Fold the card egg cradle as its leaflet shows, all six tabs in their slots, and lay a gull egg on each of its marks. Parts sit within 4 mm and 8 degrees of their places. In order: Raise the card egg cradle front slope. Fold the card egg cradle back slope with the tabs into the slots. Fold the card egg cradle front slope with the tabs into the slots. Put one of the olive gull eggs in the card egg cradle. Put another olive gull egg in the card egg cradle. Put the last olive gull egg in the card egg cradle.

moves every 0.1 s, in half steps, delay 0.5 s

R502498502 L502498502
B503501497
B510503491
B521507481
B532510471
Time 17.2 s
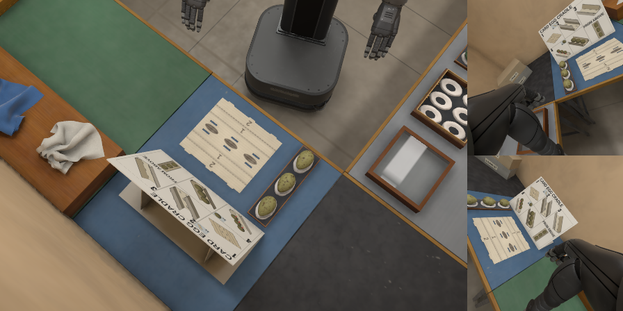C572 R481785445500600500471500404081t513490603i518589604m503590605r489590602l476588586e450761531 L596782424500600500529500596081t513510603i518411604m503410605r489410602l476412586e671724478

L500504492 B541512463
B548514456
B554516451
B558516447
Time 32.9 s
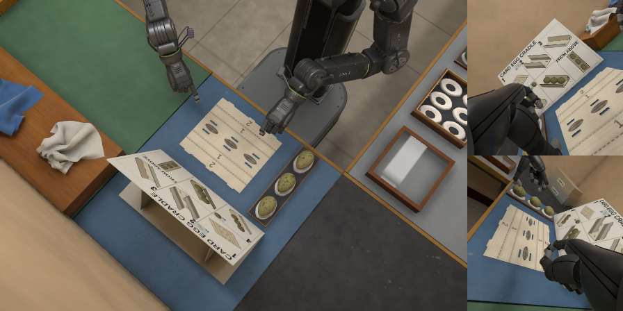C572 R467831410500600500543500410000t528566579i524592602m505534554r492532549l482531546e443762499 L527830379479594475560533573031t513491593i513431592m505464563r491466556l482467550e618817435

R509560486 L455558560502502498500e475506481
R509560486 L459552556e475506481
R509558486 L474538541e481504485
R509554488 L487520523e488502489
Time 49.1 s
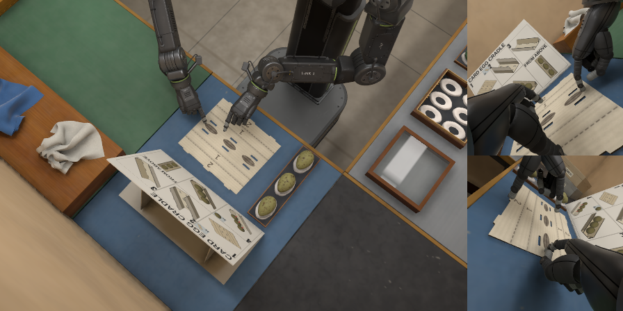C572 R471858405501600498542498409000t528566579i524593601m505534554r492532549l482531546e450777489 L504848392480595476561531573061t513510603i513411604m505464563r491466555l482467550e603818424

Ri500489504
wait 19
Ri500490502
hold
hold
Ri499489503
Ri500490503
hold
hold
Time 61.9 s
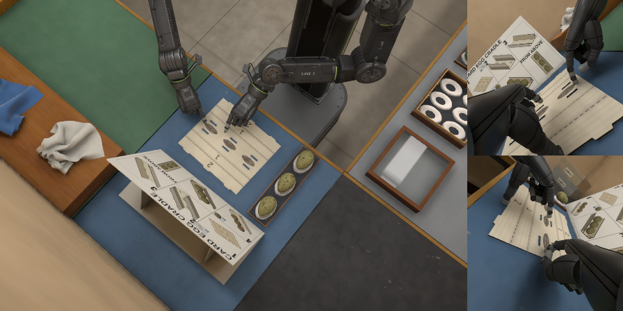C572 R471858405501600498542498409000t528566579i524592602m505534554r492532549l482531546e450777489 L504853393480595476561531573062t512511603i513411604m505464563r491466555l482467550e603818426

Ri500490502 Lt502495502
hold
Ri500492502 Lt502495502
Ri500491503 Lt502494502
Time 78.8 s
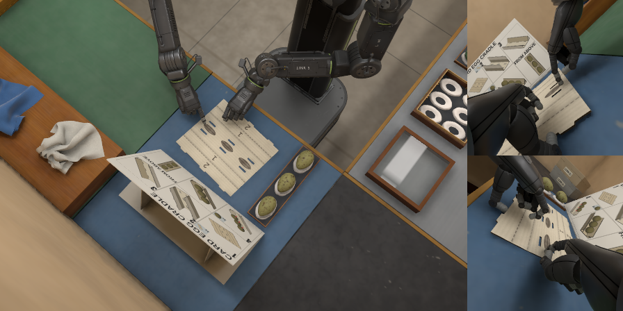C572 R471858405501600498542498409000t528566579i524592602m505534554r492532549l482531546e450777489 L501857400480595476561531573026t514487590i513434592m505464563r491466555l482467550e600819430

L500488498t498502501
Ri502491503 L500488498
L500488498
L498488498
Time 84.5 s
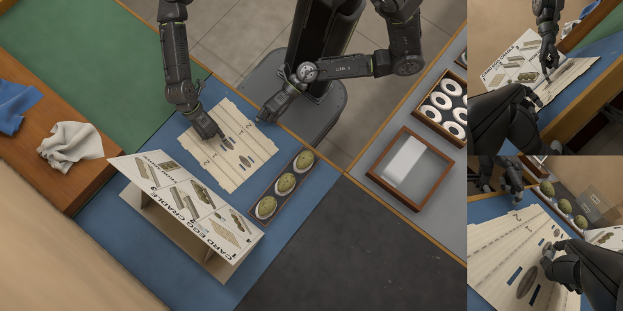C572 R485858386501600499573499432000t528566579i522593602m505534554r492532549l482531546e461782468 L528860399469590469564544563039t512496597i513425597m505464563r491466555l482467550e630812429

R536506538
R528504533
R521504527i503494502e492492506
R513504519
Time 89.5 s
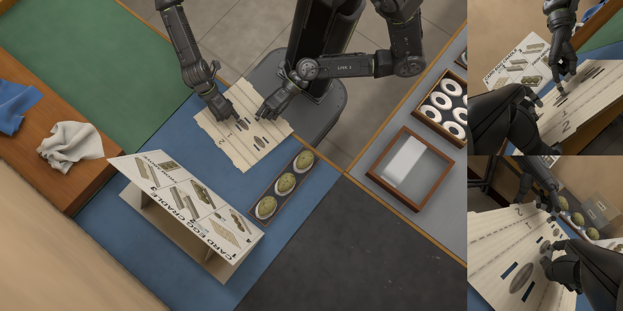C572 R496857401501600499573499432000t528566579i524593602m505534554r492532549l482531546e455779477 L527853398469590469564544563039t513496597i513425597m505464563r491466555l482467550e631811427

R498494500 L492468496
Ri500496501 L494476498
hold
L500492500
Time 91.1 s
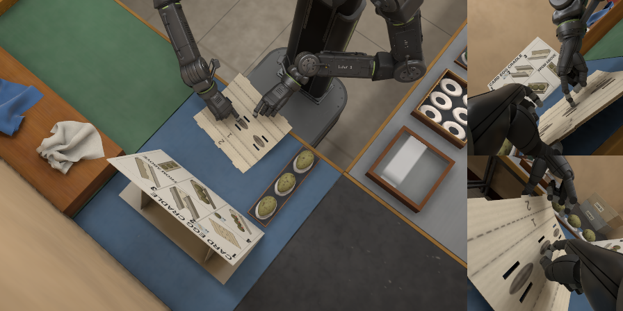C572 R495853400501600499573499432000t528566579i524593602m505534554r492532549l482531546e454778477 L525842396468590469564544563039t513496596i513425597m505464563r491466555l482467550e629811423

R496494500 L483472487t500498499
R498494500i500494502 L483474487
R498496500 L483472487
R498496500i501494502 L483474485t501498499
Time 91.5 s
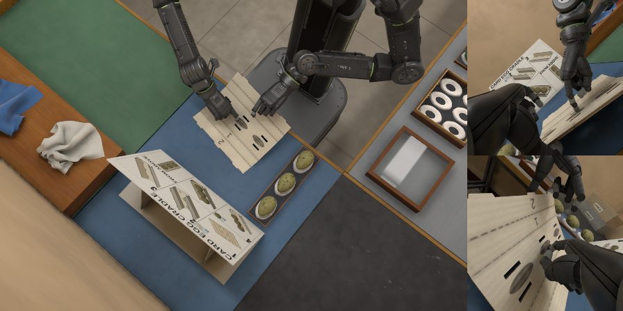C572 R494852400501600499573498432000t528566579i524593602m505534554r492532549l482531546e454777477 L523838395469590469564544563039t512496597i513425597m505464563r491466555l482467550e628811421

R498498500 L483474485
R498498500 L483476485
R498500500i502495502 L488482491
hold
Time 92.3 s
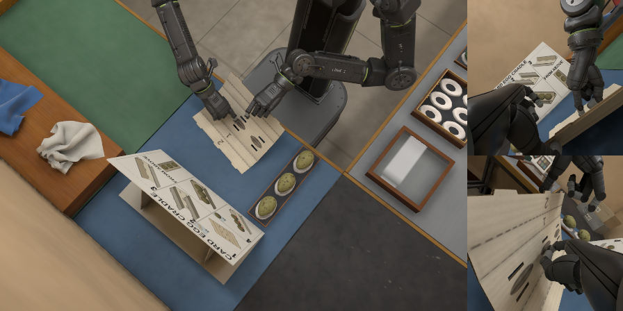C572 R493849398501600499573498432000t528566579i523592602m505534554r492532549l482531546e453776477 L518830390469590469564544563039t513496596i513425597m505464563r491466555l482467550e622813417

Lt500498500
R504510506 L500504502
R506514506 L502508504
R508518506e504502490 L504514506
R508520508 L508518508
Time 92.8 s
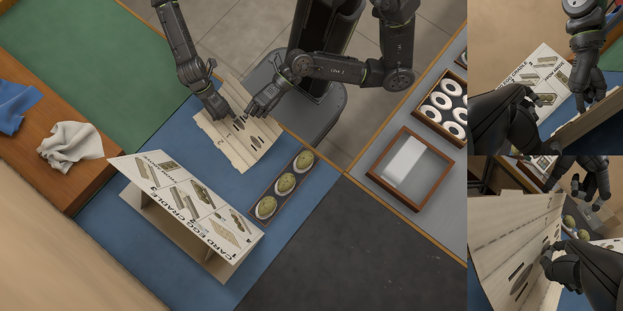C572 R493849398501600499573499432000t528566579i524592602m505534554r492532549l482531546e453776477 L517829390469590469564544563039t513496596i513425597m505464563r491466555l482467550e621813417

R510520510 L512520509e512496503
R509520512i503497501 L514522509e514496503
R511522513 L512524511
R512524511 L512528511t500497500
R512524511i504497501 L512528509
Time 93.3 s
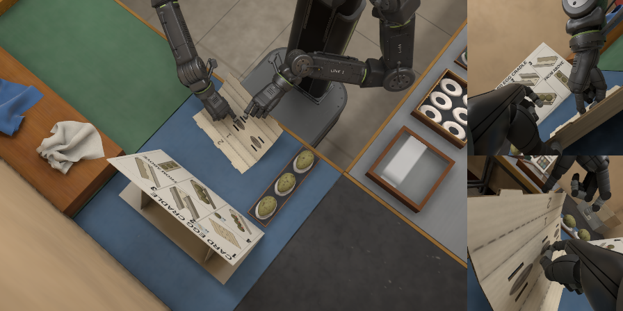C572 R493850398501600499573498431000t528566579i524591602m505534554r492532549l482531546e453776477 L517830390468590469564544563039t513496596i513425597m505464563r491466555l482467550e622813417

R510524508 L512530507
R508522508i505498500 L510530504
R508522508 L508532504t501496499
R506522508 L506532502
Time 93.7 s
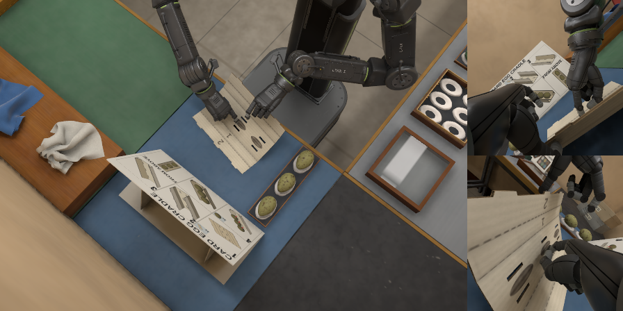C572 R494852399501600498573498431000t528566579i523592602m505534554r492532549l482531546e454777477 L519834392468590469564544562039t512496596i513425597m505464563r491466555l482467550e624812418

R504522506 L504530500
R502520506 L500528500
R502518504 L498526500
R502516504 L494518498
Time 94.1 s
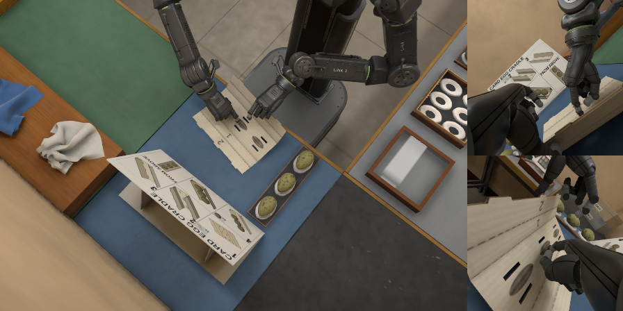C572 R495854400502600498573498431000t528566579i523592602m505534554r492532549l482531546e454778477 L520838393468590469564544563040t512497597i513425597m505464563r491466555l482467550e626812420

L492508496
Ri502496502 L488500491t501498500
L484496489
L485496487t501498500
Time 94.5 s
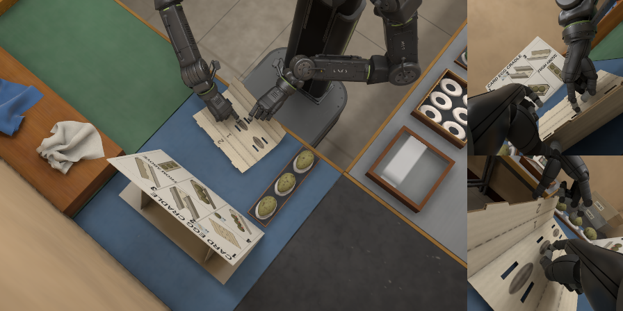C572 R495857400502600499573498431000t528566579i525593601m505534554r492532549l482531546e455780477 L521843393469590469565544563038t513495596i513425597m505464563r491466555l482467550e626812422

Ri501495502 L485496487
Ri501496501 L486498489
L486498491t501498500
L490500494
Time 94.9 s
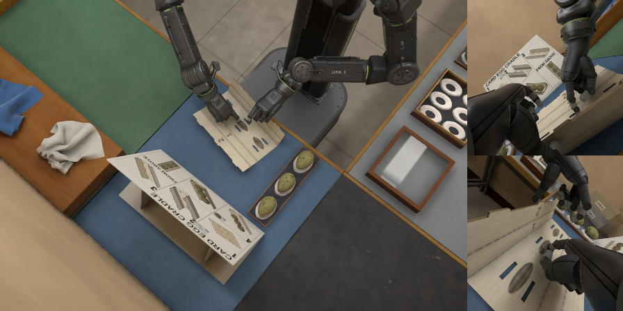C572 R495858400501600499573498431000t528566579i526593601m505534554r492532549l482531546e455780477 L520845392469590469565544563038t512495596i513425597m505464563r491466555l482467550e625813422

Ri500495502
hold
Lt502499501
Ri500495502
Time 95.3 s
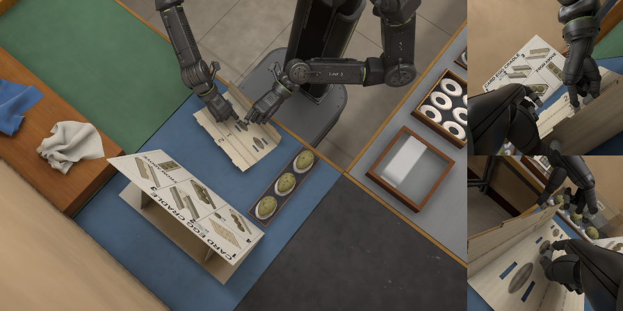C572 R495858400501600499573498431000t528566579i526593602m505534554r492532549l482531546e455780477 L518844391469590469565544563039t512495596i513425597m505464563r491466555l482467550e623813420

hold
Ri500495502
hold
R500506502504498500500i499495502 L496502498
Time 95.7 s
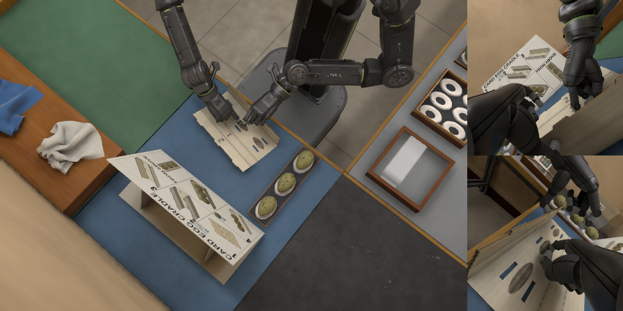C572 R495858400501600499573498432000t528566579i525593602m505534554r492532549l482531546e455780477 L517844390469590469565544563038t512495596i513425597m505464563r491466555l482467550e622813420

R500508500506498498500i499495501 L494502496
R500508500508500496500 L492502492
R498508500510500494500 L490502492e488500489
R498508502510500494500i499495502 L488504491
R498508502510500494500 L488504491t502497500
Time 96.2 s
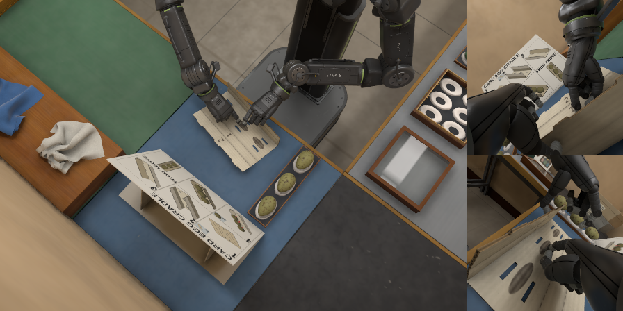C572 R495858400502600499573498432000t528566579i525593602m505534554r492532549l482531546e455780477 L517844390469590469565544563039t512496597i513425597m505464563r491466555l482467550e622813420

R500508502510500494500 L490506492
R500508502508500494500 L490506492
R500508502508500496500 L490506492
L488508491
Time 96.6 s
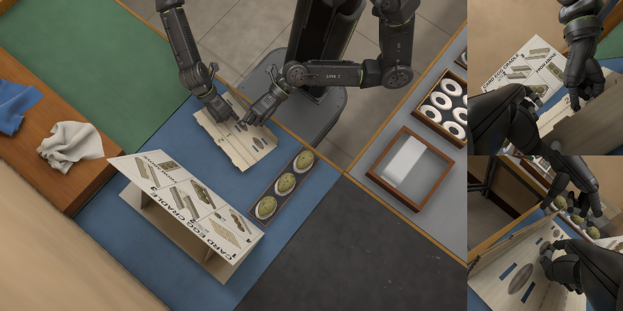C572 R495858400505600502573498432000t528566579i524592601m505534554r492532549l482531546e456781476 L516844389469590469565544563039t513496597i513425597m505464563r491466555l482467550e621814419

Ri500494502 L490508492
L490508492t501499500
R500508504502498502500
hold
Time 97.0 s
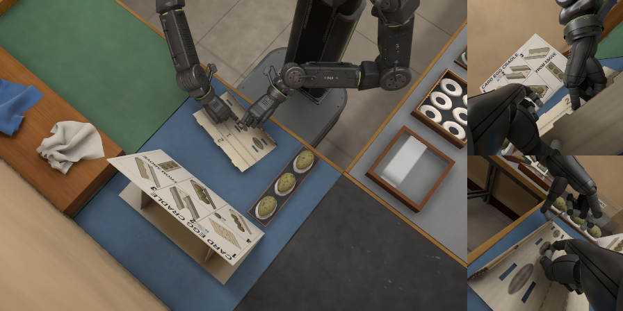C572 R495858400509599506573497432000t528566579i524593602m505534554r492532549l482531546e457782476 L514844387469590469565544563038t513495596i513425597m505464563r491466555l482467550e619814418

hold
hold
hold
L506500504
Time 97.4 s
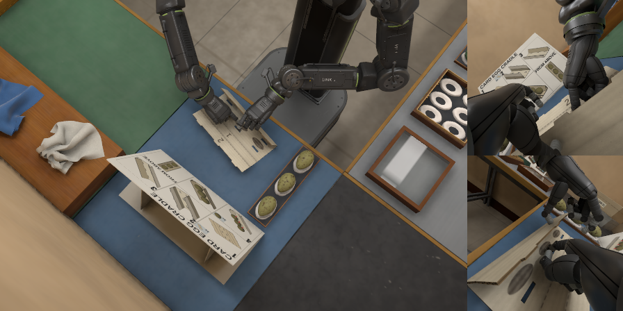C572 R495858400511599507573497432000t528566579i524592602m505534554r492532549l482531546e458782475 L513845386469590470565544563038t513495596i513425597m505464563r491466555l482467550e617814417

L512496509
L517494513t501500500
L521494517t501500501
R502506504 L523494519
L525496519
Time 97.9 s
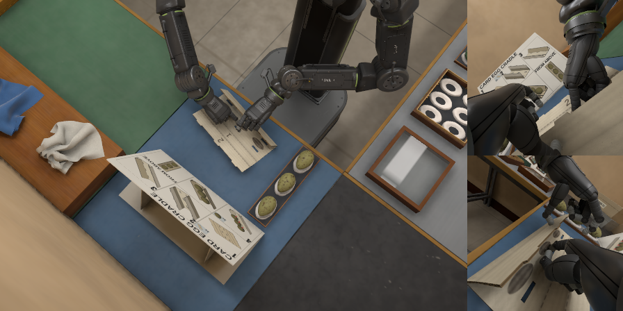C572 R495858400511599507573496432000t528566579i524592602m505534554r492532549l482531546e458782475 L512845386469590470565544563038t513495596i513425597m505464563r491466555l482467550e617814417

L525494519
L523490517
L521480517t500499500
L517468515e516494497
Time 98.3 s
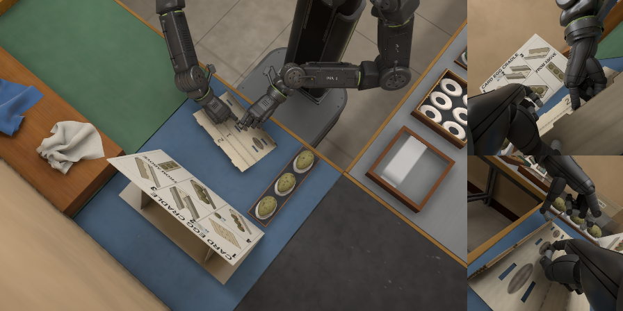C572 R495858400511599507573496432000t528566579i524592602m505534554r492532549l482531546e458782475 L515844388469590469565544563039t513496597i513425597m505464563r491466555l482467550e619814418

L510452510t500498499e507496488
L502444506e497498484
L498454502
L496472500t499500500
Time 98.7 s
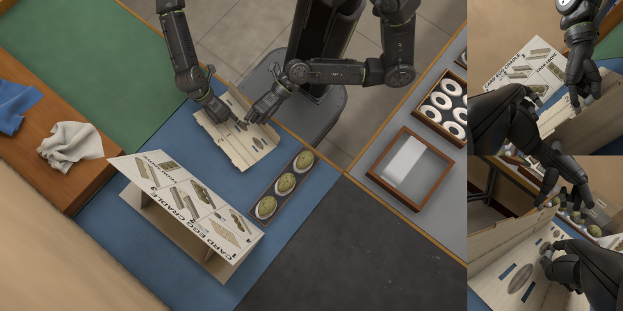C572 R495858400511599507573497432000t528566579i524592602m505534554r492532549l482531546e458782475 L519843391469590469564544563040t513497597i513425597m505464563r491466555l482467550e624813420

Lt499501500
Ri499494502
hold
hold
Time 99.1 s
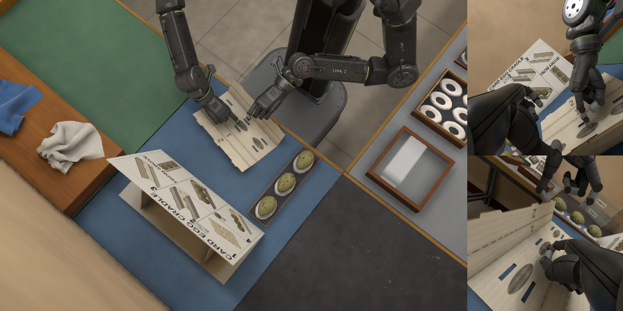C572 R495858400511599507573497432000t528566579i524592602m505534554r492532549l482531546e458782475 L519835392469590469564544563038t513495596i513425597m505464563r491466555l482467550e624812419

R502488506 L485502485506502494500t500497497i500503497
R500474510502502504500 L465506468513506487500t500495494i500505494
R491470528502508506500 L450506454517508481500t500495495i500505495
R482476547498518508500i501500500 L442506447519510477500t500497500i500503499
R477488567496524510500i501504499e457462564 L443502445519510477500t500491499i501509498m500500498r500500498l500500498
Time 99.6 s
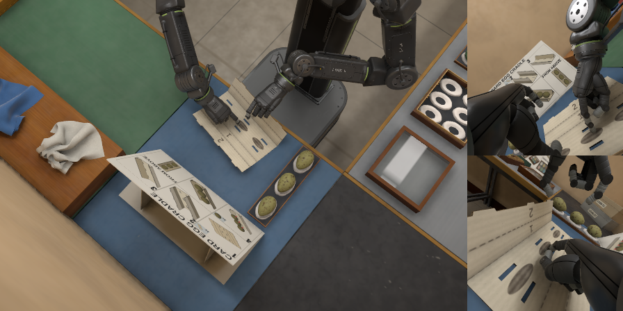C572 R495858400511599507573497432000t528566579i524592602m505534554r492532549l482531546e458782475 L519834392469590469565544563039t513496596i513425597m505464563r491466555l482467550e624812418

R476494577496528510500i501505498e460466574 L442502449519510477500t500498499i500502499m500500499r501500500l500500499
R476496579494528508500e466472577 L437506471521508477500t501493498i501506498m500500498r500500499l500500499
R474498579494528508500 L430516495521506479500t500504500i499495501m500500501r500500501l500500501
R474500579494528508500 L425524519519504479500t500504500
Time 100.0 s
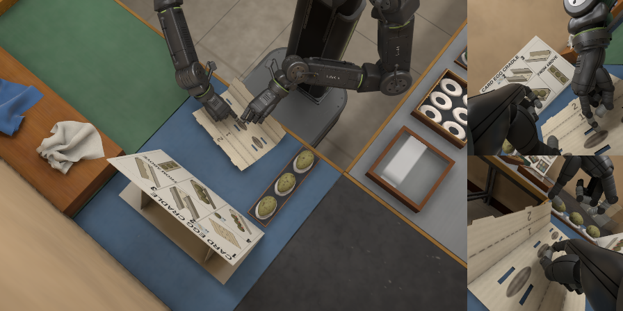C572 R494855403508599507571499430000t528566579i523587604m505534554r492532549l482531546e454779479 L513835386475594477570534563031t513491591i513431592m505464563r491466555l482467550e616813411

R476502577496528508500 L424530532519502479500r500500501
R483510559496520506500 L424534538519500477500e394490499
R490518536498512504500 L426534541519500477500e397478485
R495520516 L428534539519500477500e397464471
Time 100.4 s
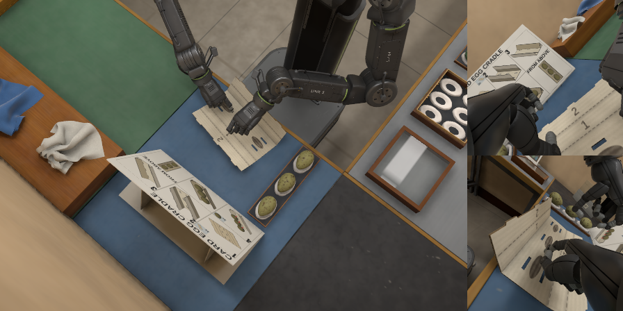C572 R490854413504600503561500421000t528566579i524592602m505534554r492532549l482531546e450775487 L505837381485598487575520563022t513485591i514436591m505464561r492466554l482467549e606812404

R500516504 L432532535517500479500e403456467
R502510500 L449534526515500481500e423458468
R504508500 L469538517513500485500e445464471
R502508500 L486546509511500488500e463472476
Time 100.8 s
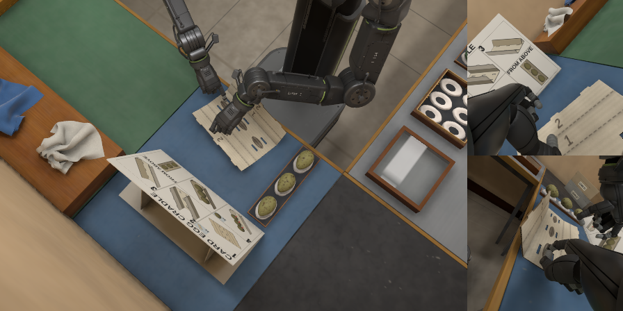C572 R486855424501600500550499413000t528566579i524592602m505534554r492532549l482531546e447775502 L493842386498600498577503564030t513490591i513431592m505464562r492466555l482467550e587811403

R502508500 L492548504508500490500e472482489
R502508500i499499501 L496542502e480490497
R502508500 L498532500
L500526498
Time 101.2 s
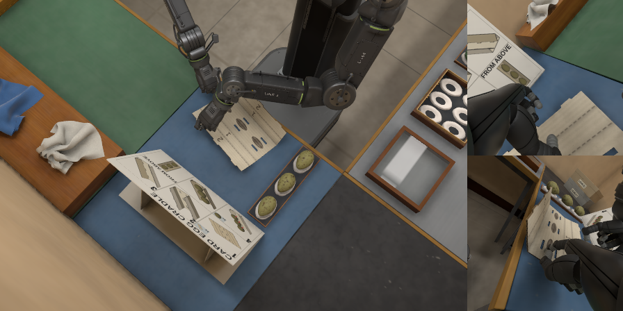C572 R486857424501600500549499413000t528566579i525592602m505534554r492532549l482531546e448776502 L484847390508599506577490563030t513490591i513431592m505464562r492466555l482467550e576806399

L500522498
Ri499496502 L500518498
L502510500
L502504500
